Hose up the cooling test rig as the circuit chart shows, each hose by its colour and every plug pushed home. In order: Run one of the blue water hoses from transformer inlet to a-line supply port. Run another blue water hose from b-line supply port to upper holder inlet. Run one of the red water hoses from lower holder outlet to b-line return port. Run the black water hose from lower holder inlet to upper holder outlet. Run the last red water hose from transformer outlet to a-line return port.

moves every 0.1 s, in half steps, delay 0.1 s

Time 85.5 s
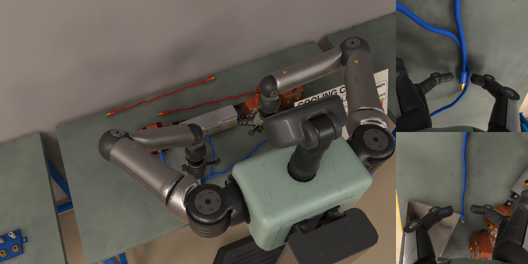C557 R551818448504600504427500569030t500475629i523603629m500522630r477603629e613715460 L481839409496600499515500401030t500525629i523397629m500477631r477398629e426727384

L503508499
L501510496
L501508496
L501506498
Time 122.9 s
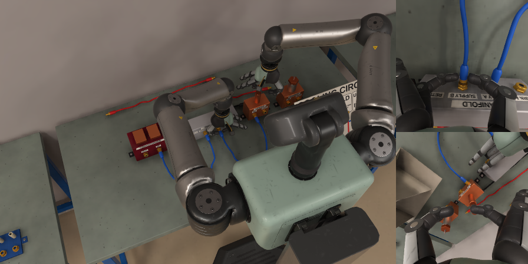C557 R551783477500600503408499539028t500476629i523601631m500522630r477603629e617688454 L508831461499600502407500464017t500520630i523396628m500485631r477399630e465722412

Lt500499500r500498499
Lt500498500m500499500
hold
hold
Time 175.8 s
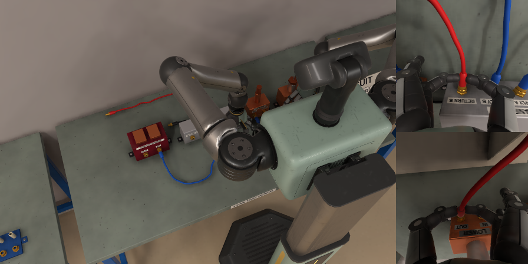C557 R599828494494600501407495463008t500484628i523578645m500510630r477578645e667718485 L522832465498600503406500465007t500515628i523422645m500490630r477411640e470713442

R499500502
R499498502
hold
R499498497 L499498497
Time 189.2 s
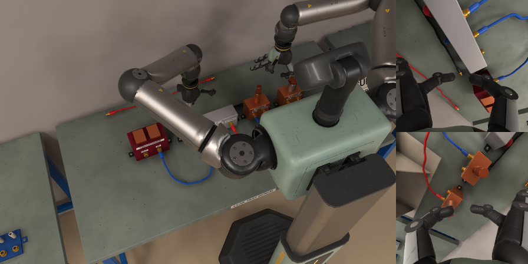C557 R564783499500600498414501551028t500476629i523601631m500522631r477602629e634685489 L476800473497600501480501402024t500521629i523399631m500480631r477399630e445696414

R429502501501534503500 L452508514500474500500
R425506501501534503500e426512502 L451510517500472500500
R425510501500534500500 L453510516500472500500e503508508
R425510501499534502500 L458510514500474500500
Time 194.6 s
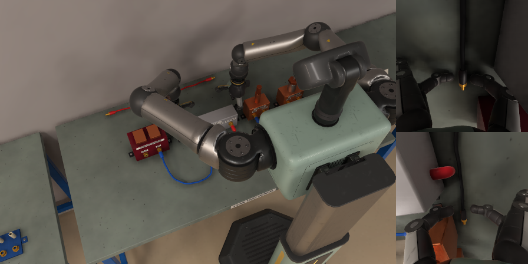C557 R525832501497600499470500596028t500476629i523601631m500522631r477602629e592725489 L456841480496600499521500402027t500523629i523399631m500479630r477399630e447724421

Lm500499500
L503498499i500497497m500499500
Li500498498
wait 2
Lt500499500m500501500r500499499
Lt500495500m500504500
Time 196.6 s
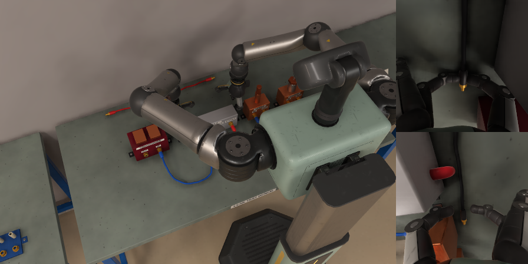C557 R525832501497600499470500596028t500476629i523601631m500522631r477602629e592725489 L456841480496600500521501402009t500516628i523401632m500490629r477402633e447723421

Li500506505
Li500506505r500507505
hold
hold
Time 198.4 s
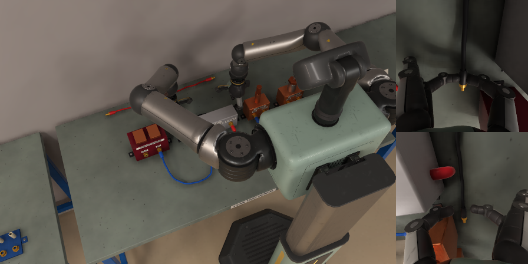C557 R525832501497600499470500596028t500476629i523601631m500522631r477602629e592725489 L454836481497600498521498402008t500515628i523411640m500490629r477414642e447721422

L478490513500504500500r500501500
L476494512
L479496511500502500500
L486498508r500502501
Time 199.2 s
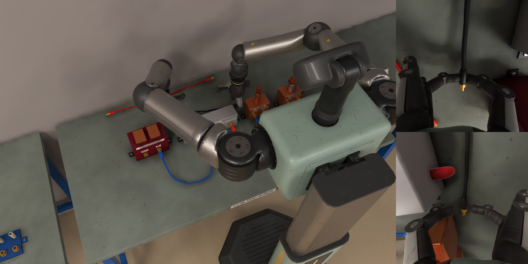C557 R525832501497600499470500596028t500476629i523601631m500522631r477602629e592725489 L446835486497600498518498402008t500515628i523411640m500490629r477419644e449722425

hold
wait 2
R507504503500508500500
R510510508500514500500
R510516508500512500500
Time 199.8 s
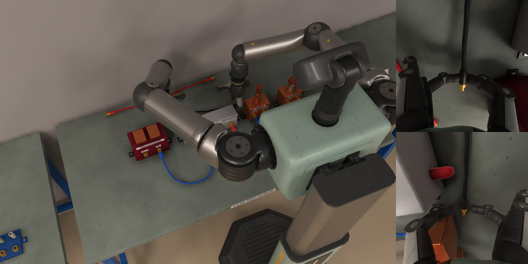C557 R525832501497600499473500596028t500476629i523601631m500522631r477602629e593726489 L446835486497600498519498402008t500515628i523411640m500490629r477420644e449722425

R507520505500510500500
R505522504
R504520501
R503512499
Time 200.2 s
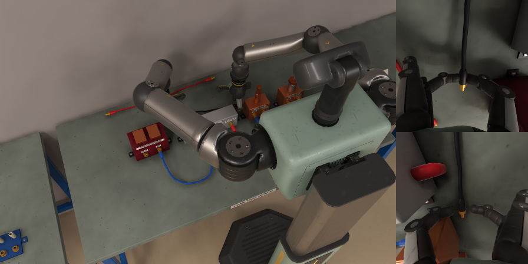C557 R526837503497600499480501598028t500476629i523601631m500522631r477602629e592729489 L446835486497600498519498402008t500515628i523411640m500490629r477420644e449722425

hold
hold
hold
hold
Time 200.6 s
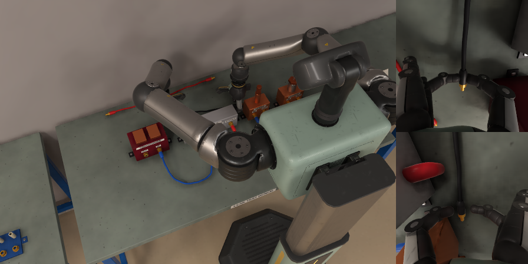C557 R526839503497600499480501598028t500476629i523601631m500522631r477602629e592731489 L446835486497600498519498402008t500515628i523411640m500490629r477420644e449722425

R501502498
R501504498502502501500
R501504496
R501504498
R501504498
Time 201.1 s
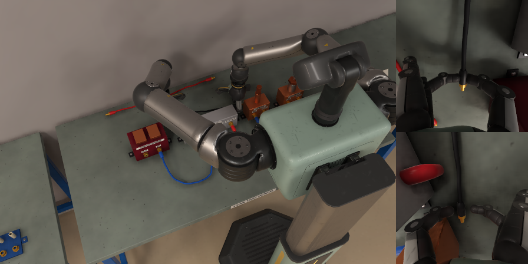C557 R526839503497600499481500598028t500476629i523601631m500522631r477602629e592731488 L446835486497600498519498402008t500515628i523411640m500490629r477420644e449722425

R503504499
R503504499500502500500
R501504498
R503498499
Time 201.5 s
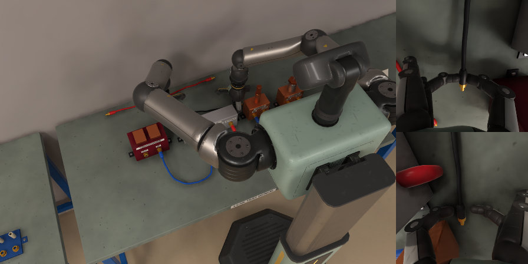C557 R526841503497600499481500598028t500476629i523601631m500522630r477602629e591732488 L446835486497600498519498402008t500515628i523411640m500490629r477420644e449722425

hold
hold
R503498497
hold
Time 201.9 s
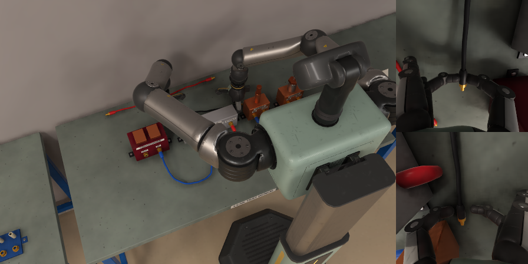C557 R526841503497600499481500598027t500477629i523601631m500522630r477602629e591732488 L446835486497600498519498402008t500515628i523411640m500490629r477420644e449722425

hold
R504498500t500501500i500502498m500499500
R506500500t500504500m500495500
R505500498t500505500
R503500497i500502498m500495500
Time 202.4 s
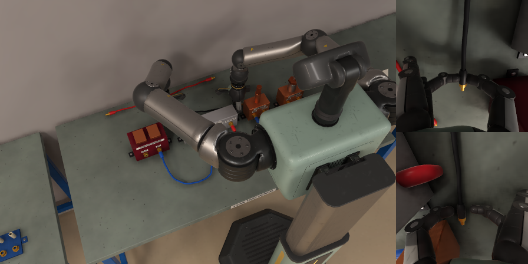C557 R526841503497600499481500598026t500477629i523601631m500521630r477602629e592732488 L446835486497600498519498402008t500515628i523411640m500490629r477420644e449722425

Rt500503500m500495500
Rt500503500m500495500
Rm500495500
Rt500503500m500495500
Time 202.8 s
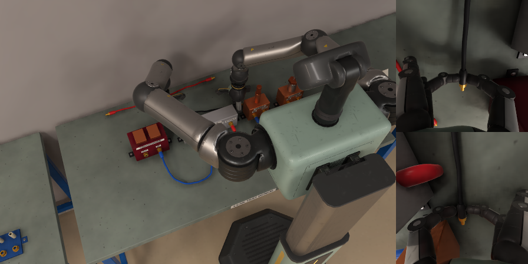C557 R526841503497600499481500598015t500481629i523600631m500515630r477602629e592732488 L446835486497600498519498402008t500515628i523411640m500490629r477420644e449722425

Rt500504500m500498500
Rt500503498i500501499m500493496r500499501
Rt500508495i500498501m500486491r500496503
Rt500512492i500495504m500480486r500494505
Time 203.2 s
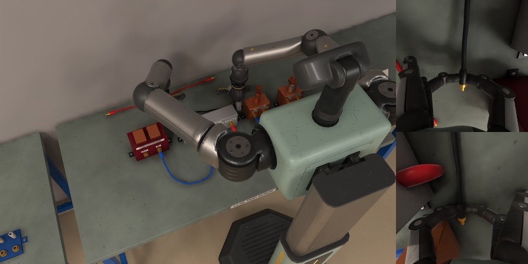C557 R526841503497600499481500598011t500483629i523600632m500512631r477602629e592732488 L446835486497600498519498402008t500515628i523411640m500490629r477420644e449722425

Ri500493505m500481488r500494505
Rt500513493i500493505m500481488r500494505
Ri500493505m500481489r500494505
R504498495r500494505 L503494499
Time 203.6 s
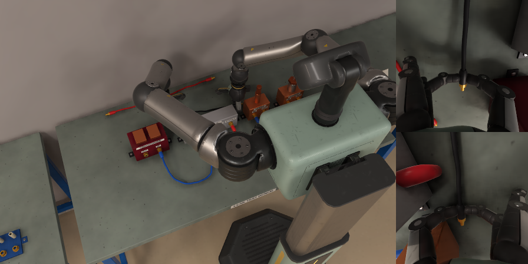C557 R526840503496600501482499598008t500484628i523595635m500510629r477599633e592732488 L446835486497600498519498402008t500515628i523411640m500490629r477420644e449722425

R505496493i500495504r500494505 L503492499
R505490493r500493505 L503488497
R502484494496498500500 L503482497502500501500
R501474496 L505476498
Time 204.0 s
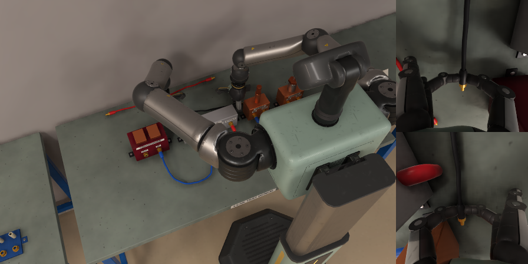C557 R526839503496600501482499598008t500485628i523591639m500510629r477593637e592731489 L446834486497600498519498402008t500515628i523411640m500490629r477420644e449721424

R501464498i500499501r500496503 L507472494502502501500
R500452500498498499500 L505462491
R500444500498496499500 L506454490
R501438496500492500500r500500499 L508446490500504500500
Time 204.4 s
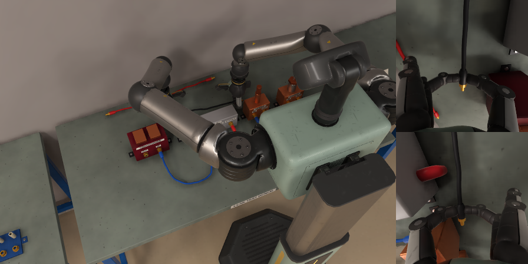C557 R526832503496600499480500598008t500485628i523589640m500510629r477589640e594727490 L447828485496600499518500402008t500515628i523411640m500490629r477420644e446717421

R501432496500490500500e500456504 L510438491500508500500
R500430496500488500500 L511436489500510500500
R498426495500484500500r500495502 L509438488500510500500e495462490
R499438491498482499500r500493504 L510446485498510499500
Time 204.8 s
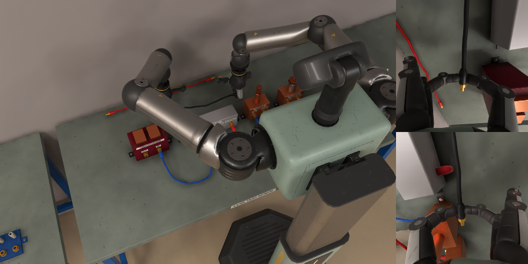C557 R525818503496600499473500596008t500485628i523589640m500510629r477588640e595718491 L448815484496600500513501401008t500515628i523411640m500490629r477420644e444710417

R499448487498480499500 L512452481498512499500
R503460482500476500500r500493503 L516460476500516500500
R507464477500474500500 L519464473500518500500
R510466468500470500500 L522470464498520499500
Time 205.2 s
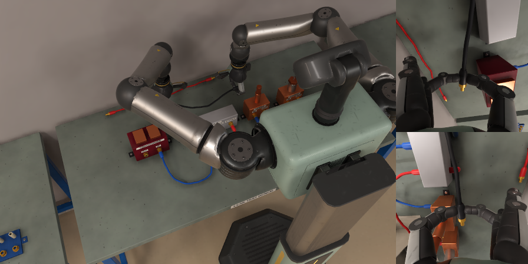C557 R525806500497600498458501591008t500485628i523589640m500510630r477581644e596710491 L450805480496600500503500400008t500515628i523411640m500490629r477420644e441703412

R513468460500466500500 L524474460500520500500
R516472459499464502500 L525478458500520500500
R516480459499464502500 L526482459500520500500e493486478
R514486463500464500500e503480497 L528486461500518500500
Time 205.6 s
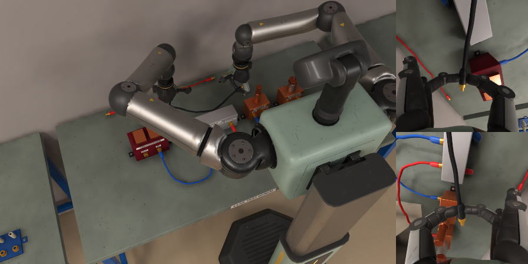C557 R527800493497600497437500578008t500485628i523589640m500510630r477577645e599705492 L455799472496600501488500401008t500515628i523411640m500490629r477420644e438700405

R515490465498466499500 L527490463498512499500
R518494464498466499500 L531496463498510499500
R521500461500466500500 L537500465500508500500
R529504464500466500500 L541500464500508500500
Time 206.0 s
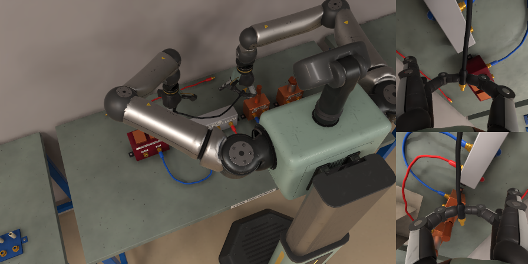C557 R530798484498600496418501557008t500485628i523589640m500510630r477577645e601702491 L461798463497600501476500403008t500515628i523411640m500490629r477420644e436698400

R537506465498466499500 L546498464498508499500
R543508467499466497500 L550498465498506499500
R546510468499468497500 L553498467500506500500e505494508
R547510473499468497500 L554500469
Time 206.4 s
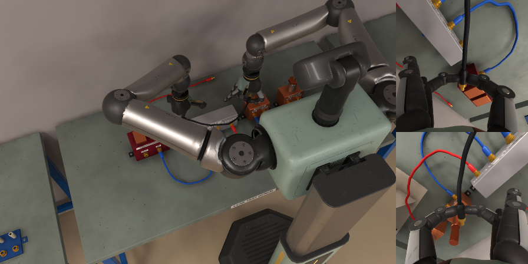C557 R537799477500600495406501534008t500485628i523589640m500510630r477577645e605701492 L470798456497600501471500404008t500515628i523411640m500490629r477420644e435699398

R545512477499468497500e516494502 L556502472500504500500
R542512486499470497500 L556504472
R538512495499470497500 L557502475
R540516502499472497500 L557506481
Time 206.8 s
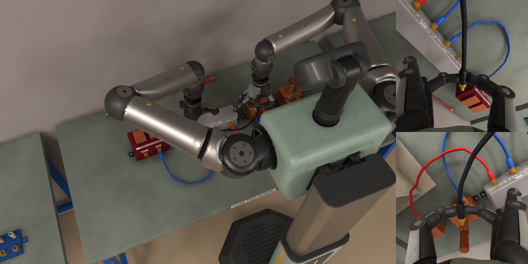C557 R546802472503600495401503510008t500485628i523589640m500510630r477577645e609700493 L482799449497600501468500405008t500515628i523411640m500490629r477420644e437698401

R545522506499474497500 L559512486
R550526508499474497500 L563516492e528502551
R554524510501476498500 L565518497
R551524511501478498500 L563520498
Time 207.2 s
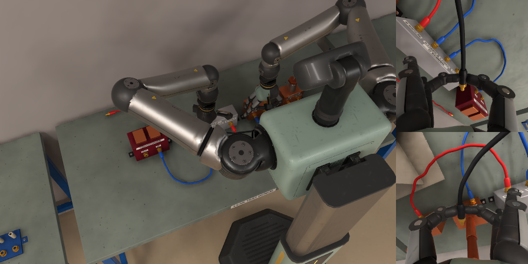C557 R555807474506600495401505489008t500485628i523589640m500510630r477577645e615701494 L494801447497600501468500405008t500515628i523411640m500490629r477420644e441699410

R546522513500480496500 L558520499
R542520514500484496500e521502502 L551520500
R536518512501488498500 L542516501
R529514509501490498500 L536512501
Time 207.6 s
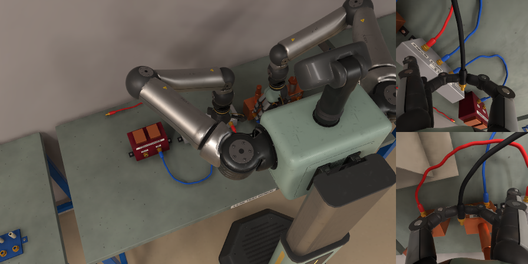C557 R566812477509600496404507475008t500485628i523589640m500510630r477577645e621703495 L507806447496600501468500405008t500515628i523411640m500490629r477420644e449702422

R523512507501492498500 L530510501
R518508505 L520508499
R511506500500498500500 L511504498e511498511
R505502498500498500500
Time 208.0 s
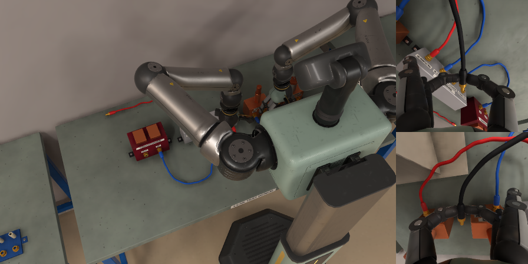C557 R571815479510599497405508469008t500485628i523589640m500511630r477577645e624704495 L513809447497600501468500405008t500515628i523411640m500490629r477420644e454704428

hold
hold
hold
hold
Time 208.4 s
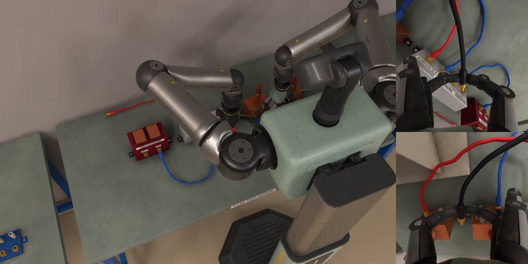C557 R572816479510599497405508468008t500485628i523589640m500511630r477577645e625704495 L514809447497600501468500405008t500515628i523411640m500490629r477420644e454703428

hold
hold
L501500498
R498498499
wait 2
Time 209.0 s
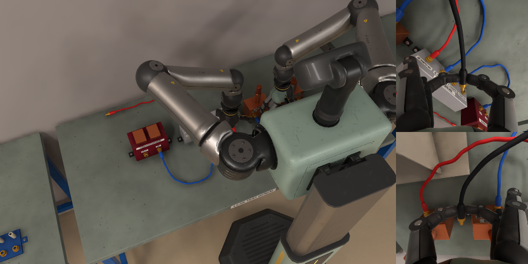C557 R571816479510599497405508468008t500485628i523589640m500511630r477577645e624704495 L514809447497600501468500405008t500515628i523411640m500490629r477420644e454703428

hold
hold
hold
hold
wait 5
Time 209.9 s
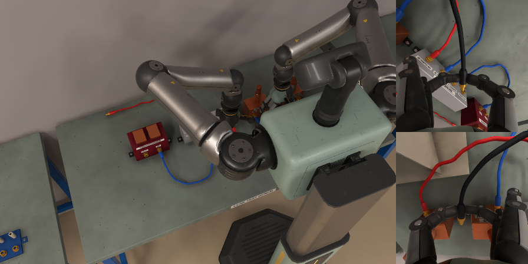C557 R571816479510599497405508468008t500485628i523589640m500511630r477577645e624704495 L514809447497600501468500405008t500515628i523411640m500490629r477420644e454703428

hold
hold
hold
hold
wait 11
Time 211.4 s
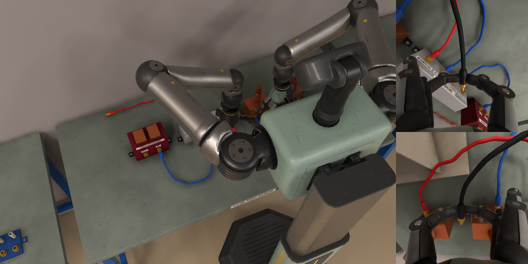C557 R571816479510599497405508468008t500485628i523589640m500511630r477577645e624704495 L514809447497600501468500405008t500515628i523411640m500490629r477420644e454703428

hold
hold
hold
hold
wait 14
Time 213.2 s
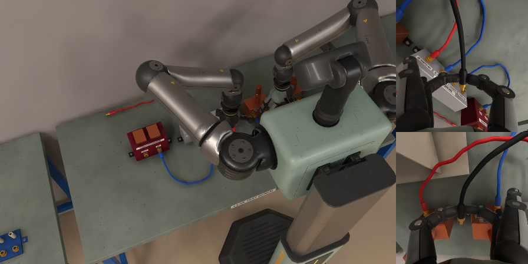C557 R571816479510599497405508468008t500485628i523589640m500511630r477577645e624704495 L514809447497600501468500405008t500515628i523411640m500490629r477420644e454703428

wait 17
Rm500480487
hold
hold
hold
hold
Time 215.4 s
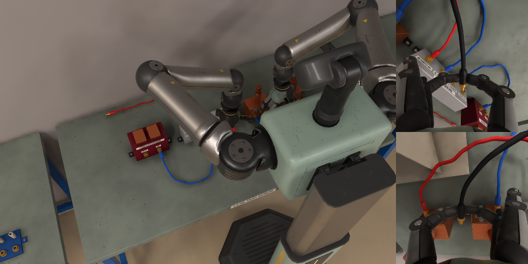C557 R571816479510599497405508468008t500485628i523589640m500511630r477577645e624704495 L514809447497600501468500405008t500515628i523411640m500490629r477420644e454703428

hold
hold
hold
hold
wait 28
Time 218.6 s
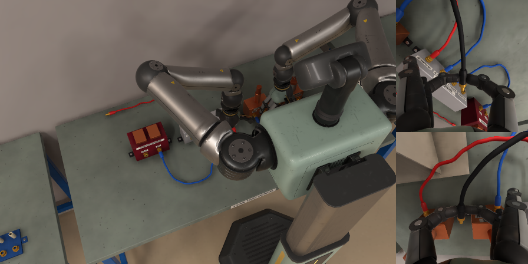C557 R571816479510599497405508468008t500485628i523589640m500511630r477577645e624704495 L514809447497600501468500405008t500515628i523411640m500490629r477420644e454703428

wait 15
Rm500480486
hold
hold
R507500498500498500500 L507500498
R515502501 L517502500
R526504506501496498500 L533506502
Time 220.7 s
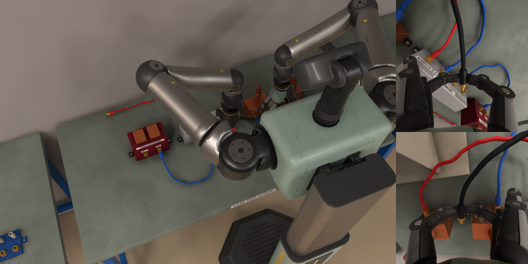C557 R572816479510599497406508468008t500485628i523589640m500511630r477577645e625704495 L514810447497600501468500405008t500515628i523411640m500490629r477420644e455703429

R536506512501494496500 L544510504
R538510512503494497500 L542514508
R536512512503494497500 L539516511
R534516511503494497500 L533514508
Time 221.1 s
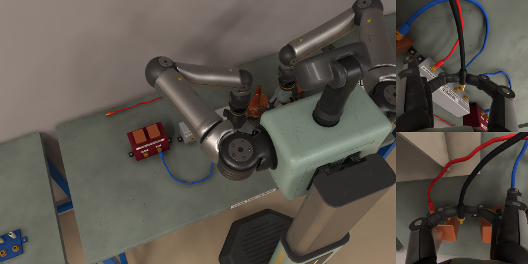C557 R578817482512599499407511465008t500485628i523589640m500511630r477577645e629704495 L522812449497600501468500405008t500515628i523411640m500490629r477420644e461706435

R531520510503494497500e511504500 L528514506
R526522506503494497500 L526516506
R521520506503494497500e515524501 L525516503
R519522505503496499500e523538502 L521514502e522510515
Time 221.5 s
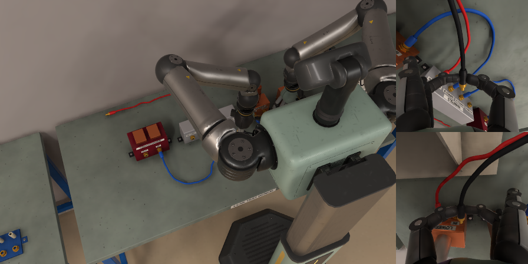C557 R585822484514599501409513461008t500485628i523589640m500511630r477577645e632706495 L529816451496600501468500405008t500515628i523411640m500490629r477420644e468710440

R520526503504496500500 L518514503
R518530503504494500500 L515514501
R515532501 L509516499
R506524502504496501500 L504508500
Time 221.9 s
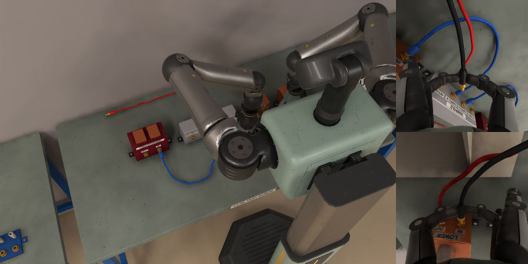C557 R590828486515599504411515458008t500485628i523589640m500511630r477577645e636712495 L533819452496600501468500405008t500515628i523411640m500490629r477420644e472712443

R501514498 L501504496
R499506497 L501502496
hold
hold
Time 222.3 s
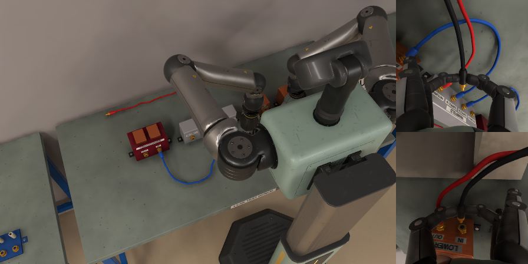C557 R590832486514599506411515457008t500485628i523589640m500511630r477577645e636715495 L534821452497600501468500405008t500515628i523411640m500490629r477420644e473713444

hold
hold
hold
L499498497
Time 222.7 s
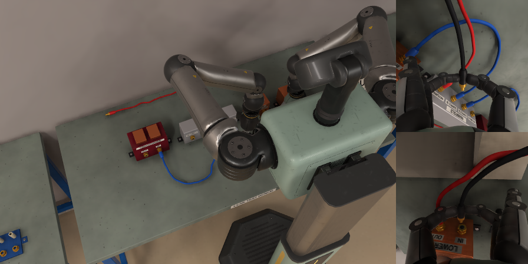C557 R590832486514599506411515457008t500485628i523589640m500511630r477577645e636715495 L534821452497600501468500405008t500515628i523411640m500490629r477420644e473713444

hold
hold
hold
hold
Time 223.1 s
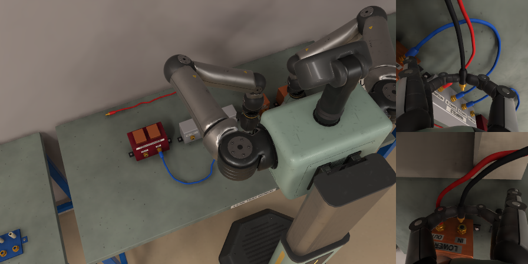C557 R590832486514599506411515457008t500485628i523589640m500511630r477577645e636715495 L534821452497600501468500405008t500515628i523411640m500490629r477420644e473713444

hold
hold
hold
hold
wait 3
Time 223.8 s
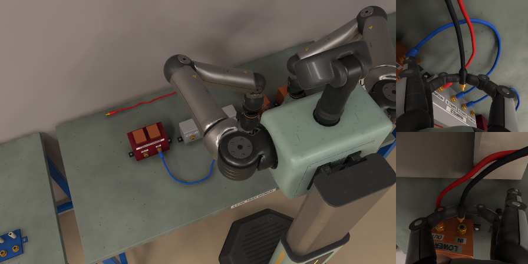C557 R590832486514599506411515457008t500485628i523589640m500511630r477577645e636715495 L534821452497600501468500405008t500515628i523411640m500490630r477420644e473713444

hold
hold
hold
hold
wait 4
